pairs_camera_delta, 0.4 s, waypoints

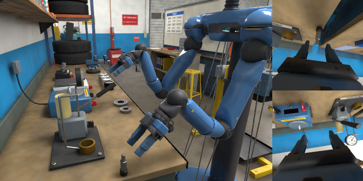R -135 -108 1056, -74 65 -18, 46 29 -84, 75. L -3 195 624, -67 74 -9, 43 29 -86, 55. Camera 485, 0 -95 -32

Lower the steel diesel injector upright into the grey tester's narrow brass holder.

R: position x=+0 y=+0 z=+0 | L: position x=-46 y=+50 z=-6 rotation rx=+0.0 ry=+0.0 rz=-0.1
